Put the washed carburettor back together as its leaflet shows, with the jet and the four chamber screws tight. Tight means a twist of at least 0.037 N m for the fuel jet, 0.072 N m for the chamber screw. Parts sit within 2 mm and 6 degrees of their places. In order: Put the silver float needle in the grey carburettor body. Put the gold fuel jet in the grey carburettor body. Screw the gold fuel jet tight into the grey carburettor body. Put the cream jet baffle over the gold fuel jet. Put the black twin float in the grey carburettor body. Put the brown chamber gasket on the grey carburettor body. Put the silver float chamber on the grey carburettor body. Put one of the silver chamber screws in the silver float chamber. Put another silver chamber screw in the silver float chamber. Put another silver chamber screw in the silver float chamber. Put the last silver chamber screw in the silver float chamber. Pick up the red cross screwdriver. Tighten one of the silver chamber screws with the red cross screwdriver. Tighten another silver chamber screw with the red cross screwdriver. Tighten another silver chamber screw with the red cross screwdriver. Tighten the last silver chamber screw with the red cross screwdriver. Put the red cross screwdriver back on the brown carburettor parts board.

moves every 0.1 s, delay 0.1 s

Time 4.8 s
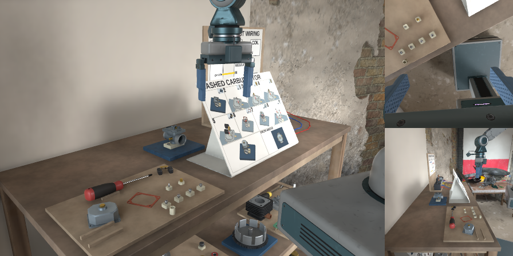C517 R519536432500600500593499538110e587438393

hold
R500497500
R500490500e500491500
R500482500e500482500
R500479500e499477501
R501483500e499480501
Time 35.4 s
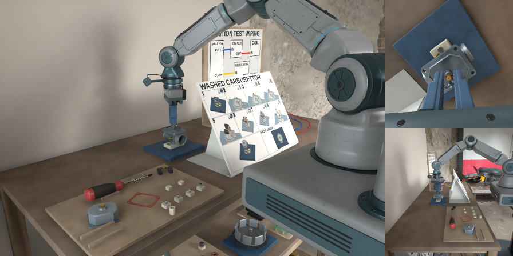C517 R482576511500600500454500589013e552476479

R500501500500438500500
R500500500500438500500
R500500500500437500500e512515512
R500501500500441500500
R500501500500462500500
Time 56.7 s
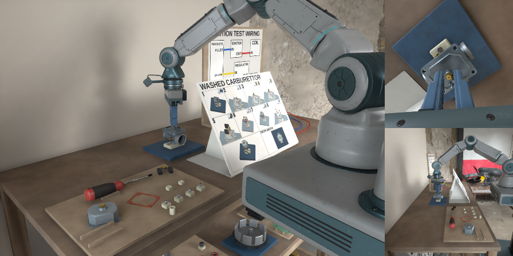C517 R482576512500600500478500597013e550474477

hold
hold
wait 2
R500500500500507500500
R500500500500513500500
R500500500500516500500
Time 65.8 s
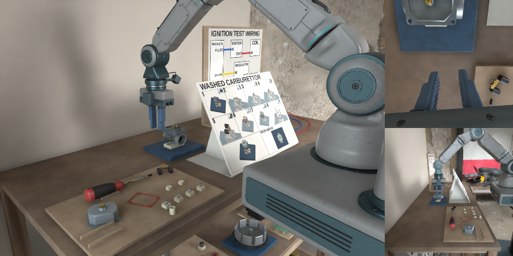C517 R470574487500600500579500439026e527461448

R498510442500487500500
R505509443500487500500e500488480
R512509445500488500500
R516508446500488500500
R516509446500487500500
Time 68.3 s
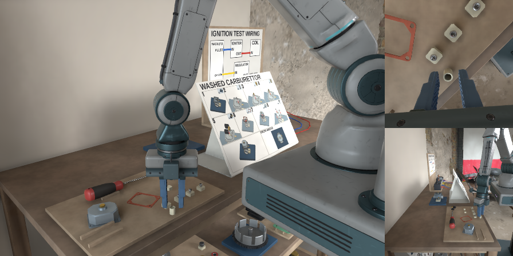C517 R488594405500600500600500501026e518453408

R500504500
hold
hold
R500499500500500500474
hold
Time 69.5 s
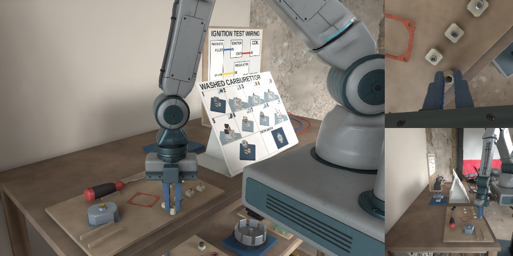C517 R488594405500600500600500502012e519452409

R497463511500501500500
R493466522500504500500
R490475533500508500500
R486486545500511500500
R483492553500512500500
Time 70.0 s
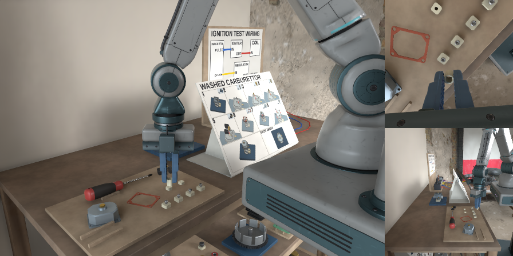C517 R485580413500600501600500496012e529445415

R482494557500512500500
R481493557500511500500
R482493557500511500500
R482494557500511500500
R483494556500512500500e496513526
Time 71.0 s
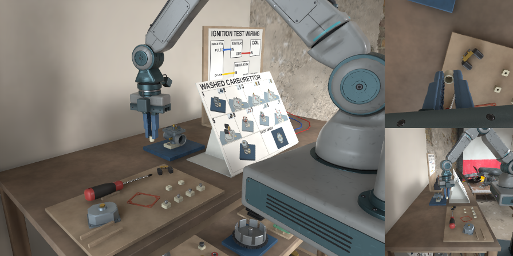C517 R469573469501600500590499457012e527456440

R511493557500512500500
R517494555501511500500
R523496553501511500500
R527497551500512500500
R526499543500510500500
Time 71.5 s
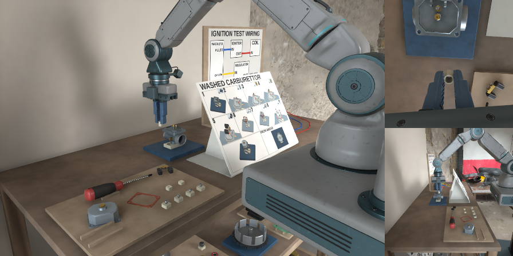C517 R476569499501600500578499438012e531462454

R522501533500508500500
R513506519
R506509509501502500500
R501507503501501500500
hold
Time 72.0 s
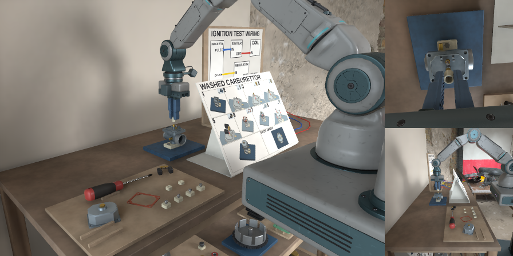C517 R483572512501600500572500430012e533465458

R500500500
hold
hold
R500501499
R499503499
R499504499
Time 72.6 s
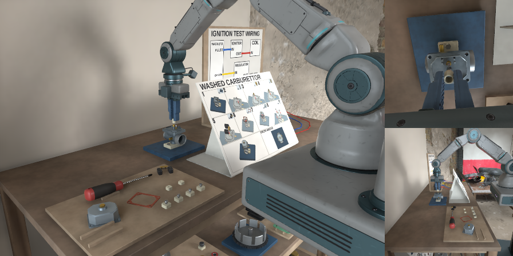C517 R483572512501600500571500430012e533465458

R499505499
R500505498
R500505499
R500505499
R500506500
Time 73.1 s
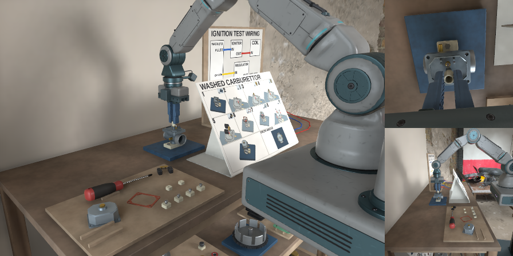C517 R483575511501600500571500430012e532466459

R500506499e502503505
R500506499e502503505
R500506499499500500500e500503503
R500505499
hold
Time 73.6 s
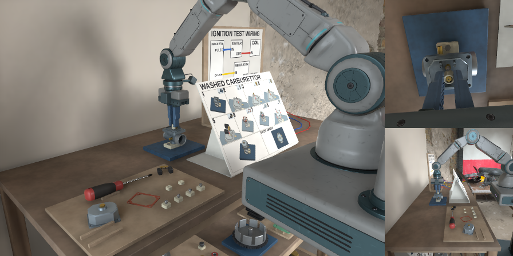C517 R483578511501600500571500430012e532467460

hold
R500501499
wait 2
R500501499500500500515
R500501499500500500510
hold
R500500500
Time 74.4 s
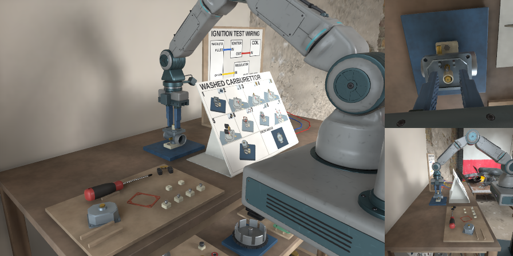C517 R483578511501600500571500430027e532467460

hold
hold
R499492500
R499485500
R497482497500498500505
R495485492500495500514
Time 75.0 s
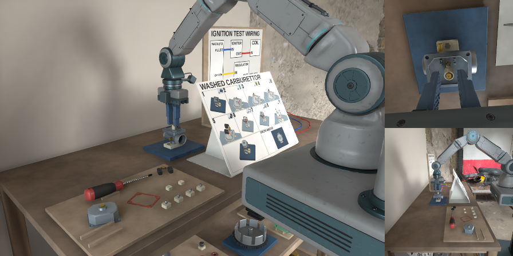C517 R482575511501600500571500430022e533465459

R488493482500489500500
R483502472500482500515
R477509463500476500500
R476512458500473500500
R481514452500471500500
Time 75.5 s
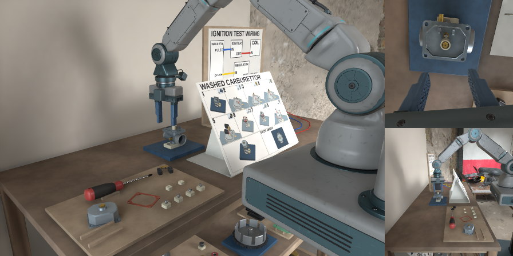C517 R476573500500600500586500449051e531463455

R488515449500471500500
R496514447500471500500
R503514447499470500500
R512514450499471500500e504490491
R519515455500473500500e505491493
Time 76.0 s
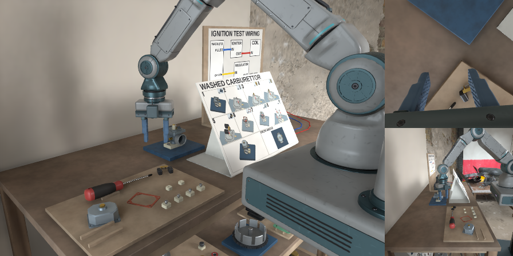C517 R471581475500600500600500498051e527460448

R520516464500477500500
R515517473500482500500
R508518485500490500500
R504517494
R501511499
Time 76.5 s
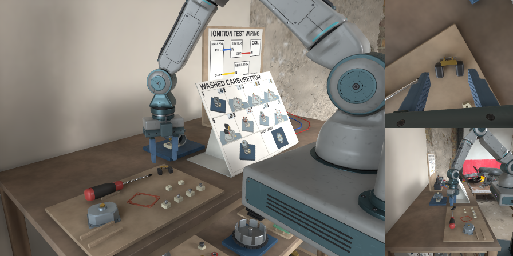C517 R478589458500600501594500533051e527459445

R501504500
hold
hold
hold
R500504500
R500509500
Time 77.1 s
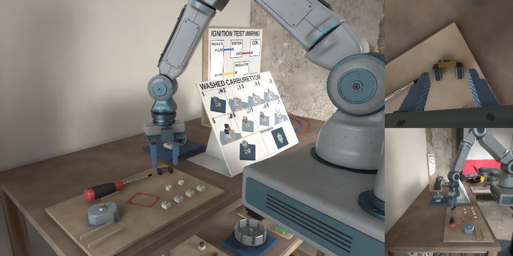C517 R479592458500600501594500533051e526460446

R500512500
R500511500
R500506500
hold
R500500500
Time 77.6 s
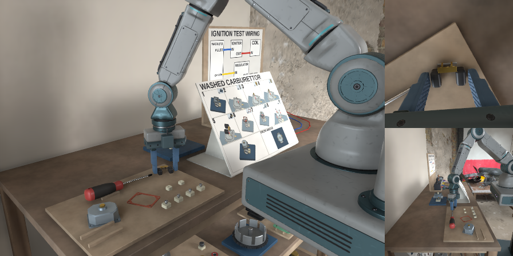C517 R479597458500600501594500533051e524463446

R501500500500500500490
hold
hold
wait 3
R499493501
R498484502
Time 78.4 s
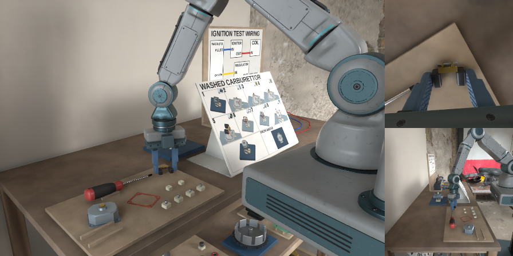C517 R479597458500600501594500533045e524463446

R497471505
R496463508499501499500
R491463516499508499500
R486471524500517500500
R483480534500524500500
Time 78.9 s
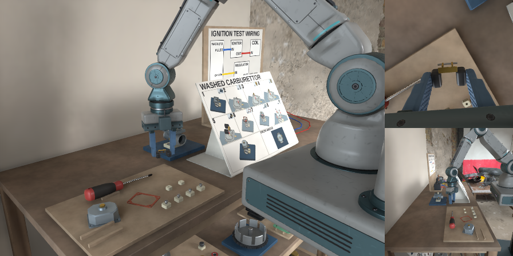C517 R476581463501600500596499527045e530456445

R483485541500528500500
R489487548500530500500
R496486551500530500500
R506487551500530500500e504508515
R513489551501530500500e507507516
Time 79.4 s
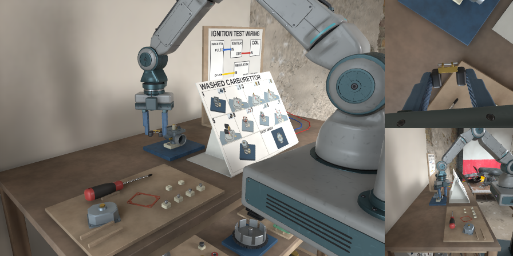C517 R470573485501600499597499477045e530461451

R520493551501530500500
R524495549500528500500
R522498540500524500500
R517501528500518500500
R510506516501511500500
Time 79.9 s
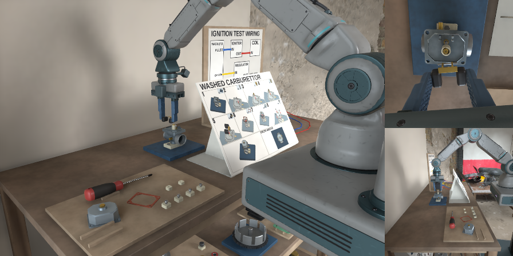C517 R480571508501600499576499435045e533464458

R505509507
R502507502
hold
hold
hold
R500502500500501500500
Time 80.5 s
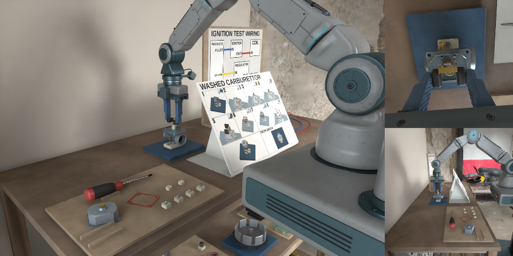C517 R482573511501600500571499430045e533465459

R499504500500502500500
R499506500
R499506500
R500505500
R500505500
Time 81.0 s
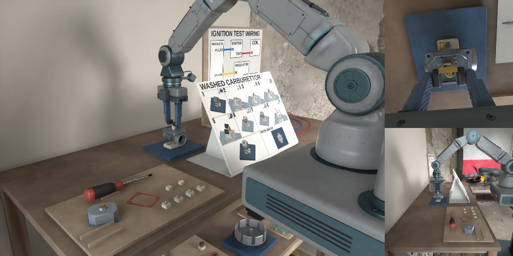C517 R482575511501600500570499429045e532467459

R500504500
R500504499
R500504499
R500505500
R500505500
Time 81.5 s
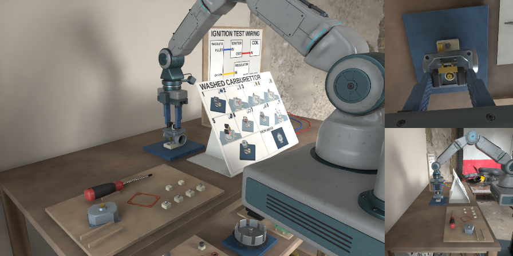C517 R482578511501600500570499429045e531468460

R501505501
R500504500
R500500500
hold
hold
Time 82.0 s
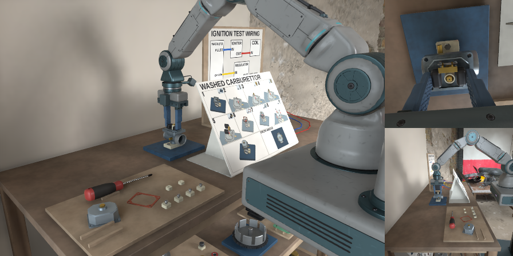C517 R482579511501600500570499429045e531468460

hold
hold
hold
R500500500500500500514
R500501500500500500511
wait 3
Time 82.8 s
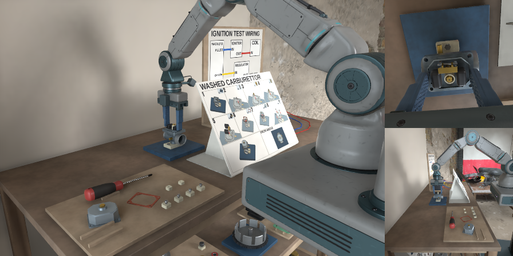C517 R482579511501600500570499429056e531468460

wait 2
R500492500
R499484499500500500505
R497479495
R493481491500499500510
R486489483500497500500
R480499475499495500522
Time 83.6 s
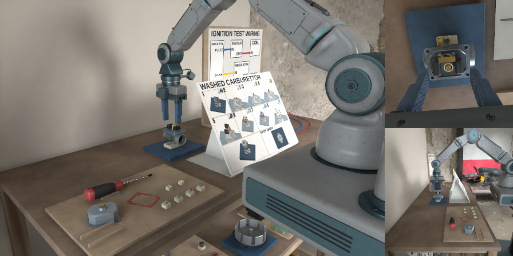C517 R481572509501600500570500429056e532465457

R475506463499493500500
R473509455500493500500
R476509449500492500500
R482509447500492500500
R489508447500493500500
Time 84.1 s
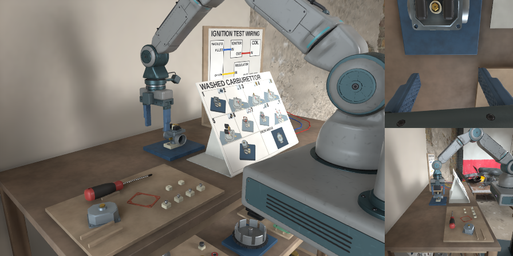C517 R469574490501600499578499437078e526463449

R494508445500493500505
R498508444500493500500
R501510443500492500496
R502511444500492500500e496492479
R502512444500492500500
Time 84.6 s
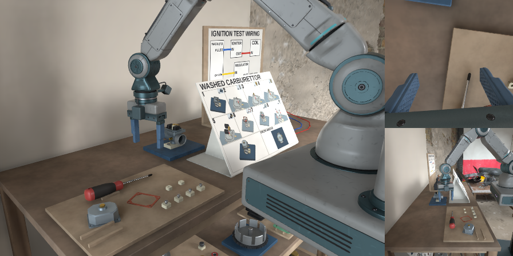C517 R466579462501600500585499448080e522458436

R503512446499493500500
R503512446499493500500
R503511446500493500500
R503511447500493500500
R503511455500494500500
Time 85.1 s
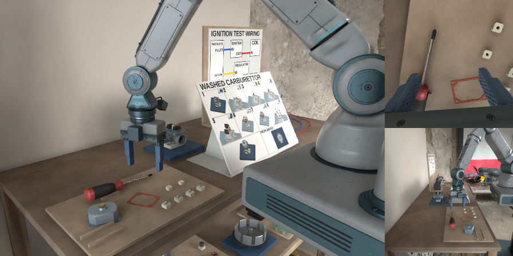C517 R468585435500600500592500460080e519456425

R503513468500495500500
R502515482
R501516491
R500510497
R500504500
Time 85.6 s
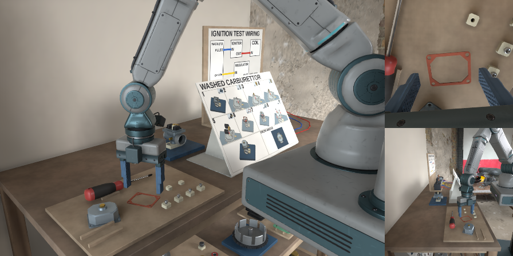C517 R469593420501600500594500466080e514459416

hold
hold
hold
R500494500
R500490499
R500491499
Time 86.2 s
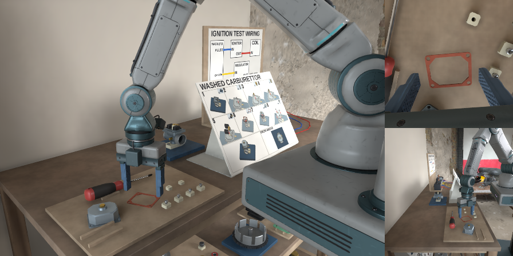C517 R469591420500600500594500466080e515458416

hold
R500504500
R500509501
R500508501
R500504500
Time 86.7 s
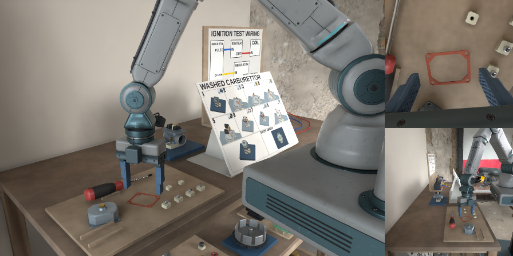C517 R469592419500600500594500466080e514458416

hold
hold
hold
R500504500
R501508500
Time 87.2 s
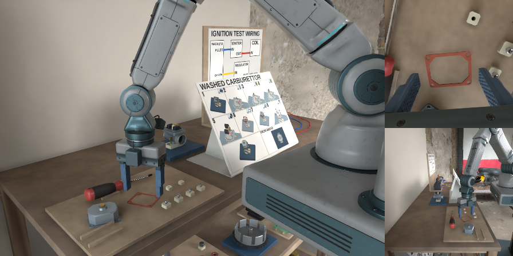C517 R469593419500600500594500466080e514459416

R501511500
R501511500
R501509500
R501506500
R500503500
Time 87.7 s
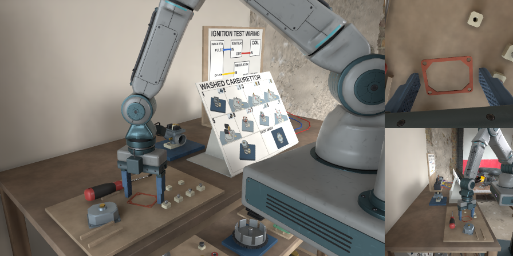C517 R469598419501600500594500466080e511462416

hold
hold
R500500500500499500482
hold
R500500500500500500500
hold
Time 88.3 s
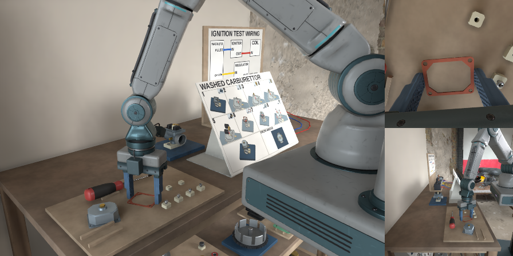C517 R469598419501600500594499467067e511462417

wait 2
R500493500
R500485500
R499472505e516483506
R498465511e521480509
R497467523500502500500
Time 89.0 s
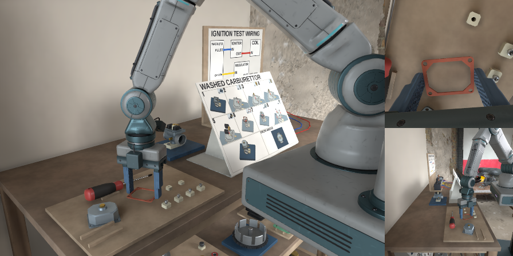C517 R469593420501600500594499467067e514459417

R497476532499505500500
R496484544500507500500
R495488553500507500500
R496490556500507499500
R496490556500507500500
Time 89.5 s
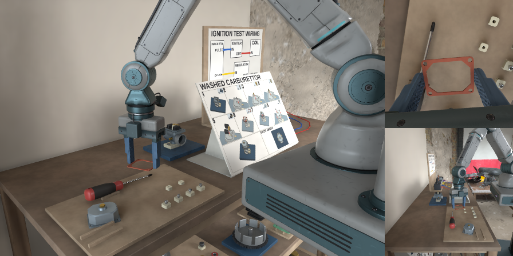C517 R467581438500600500591500459067e521454426

R498490555500507500500
R501491554500507500500
R503493553500508500500
R504495553501508500500
R507496554501507500500
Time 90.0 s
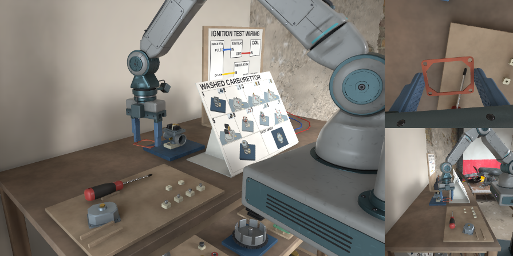C517 R466576465501600499585499448067e524457438

R510496555500507500500
R515495555500507501500
R520495553500507500500
R524495549501507500500e514506524
R525496545501507500500
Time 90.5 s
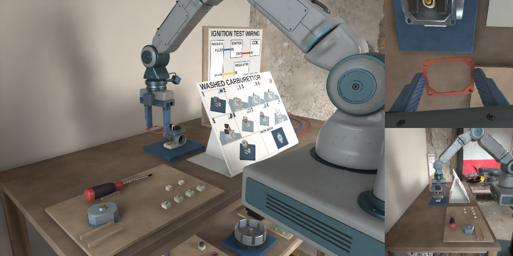C517 R472574493501600499578499438067e527462450

R524498537500507500500
R519499529500505500500
R511504518500503500500
R505507509
R501507502
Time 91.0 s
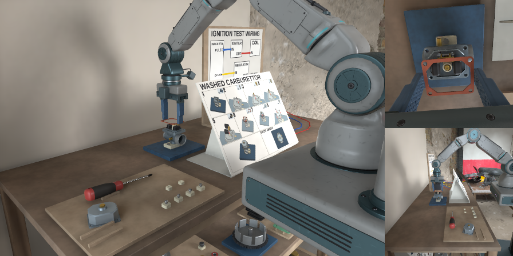C517 R482573510501600500572499430067e533465458

hold
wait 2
R500500500
R500501501
R501503502
R501504502
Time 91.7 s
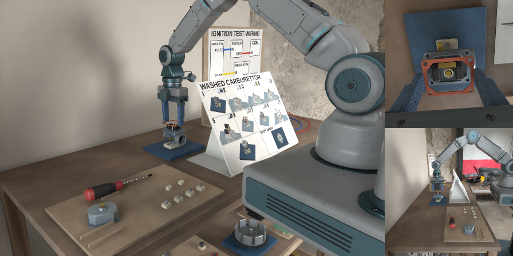C517 R482575511501600499571499430067e532466459

R500505501
R500505501
R500505500
R501505500
R501505499
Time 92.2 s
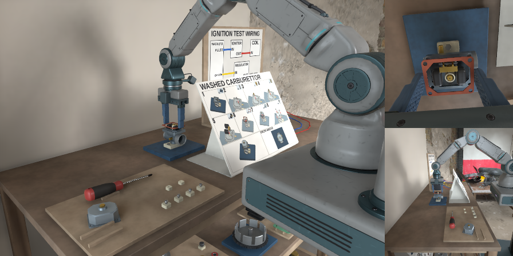C517 R482577511501600500571499430067e532468460

R501505500
R500505500
R500505501
R500504501
hold
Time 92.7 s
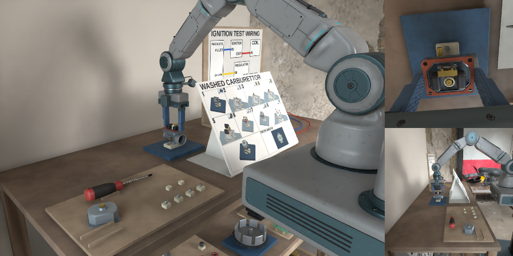C517 R483580511501600499571499430067e531469461

hold
R500501500500500500514
R500501500500500500511
hold
hold
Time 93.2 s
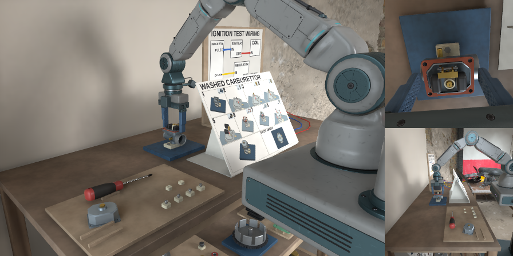C517 R483581511501600499571499430078e531469461

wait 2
R500492500
R500483499
R499476496500499500500
R496477491500496500495
R490484483500487500500
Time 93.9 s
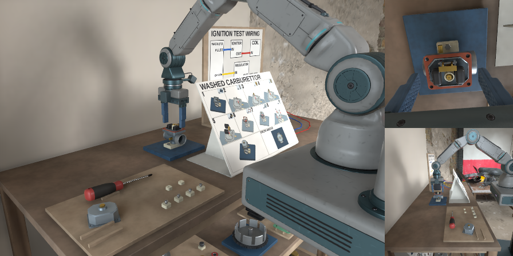C517 R483575511501600499572499430078e532466459

R484492473500478500493
R479499462500470500500
R476503455500465500500
R476506449500462500500
R477507448500462500500
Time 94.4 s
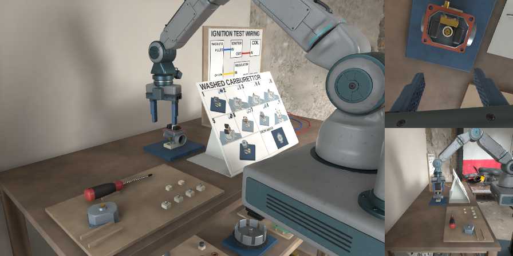C517 R473572493501600500596499470066e530461452

R478506447500462500500e494497489
R480505447500462500503
R482505447500462500500
R484506446500462500495
R488507444499462500500
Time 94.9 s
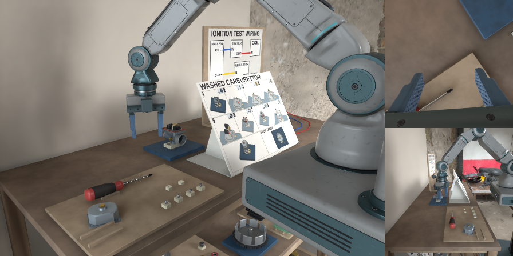C517 R463575467501600501593499537069e526460445

R490508444499462500500
R491508445500462500500
R489508446500462500500
R488508445500463500500
R488507443500463500500
